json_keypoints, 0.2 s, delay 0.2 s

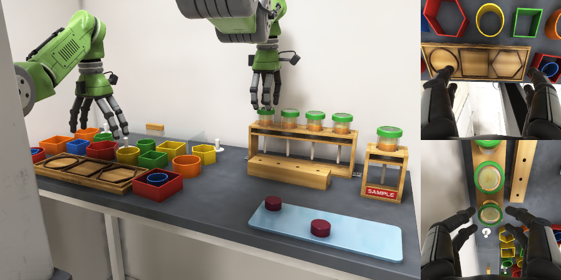R 680 -106 181, 1 0 -100, -100 0 -1, 52, tips 19 -34 146, 18 34 146, -18 34 146, -18 -34 146. L 394 263 137, 0 0 -100, 0 -100 0, 126, tips 18 74 147, 18 -74 147, -18 -74 147, -18 74 147. Base. Camera -251 -391 387, 85 43 -31, 44 -90 -2
{"right": {"points": [678.7, -105.9, 300.6, 715.5, -106.5, 180.9, 643.7, -106.3, 180.3], "thumb": [18.7, -34.3, 146.2], "index": [18.4, 33.5, 146.2], "middle": [-18.4, 33.8, 146.4], "ring": [-18.4, -34.2, 146.2]}, "left": {"points": [393.8, 263.2, 257.4, 393.6, 190.2, 137.4, 393.5, 336.3, 137.4], "thumb": [18.4, 74.0, 146.6], "index": [18.4, -74.1, 146.5], "middle": [-18.4, -74.1, 146.5], "ring": [-18.4, 74.1, 146.5]}, "base": [0.0, 0.0, 0.000]}

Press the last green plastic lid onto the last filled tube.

{"right": {"points": [629.4, -120.1, 321.7, 666.2, -120.7, 202.0, 594.2, -120.6, 201.5], "thumb": [18.8, -34.1, 146.2], "index": [18.4, 34.3, 146.2], "middle": [-18.4, 34.0, 146.4], "ring": [-18.4, -34.1, 146.2]}, "left": {"points": [393.5, 263.2, 257.4, 393.4, 190.2, 137.4, 393.4, 336.3, 137.5]}, "base": [0.1, 0.0, 0.000]}
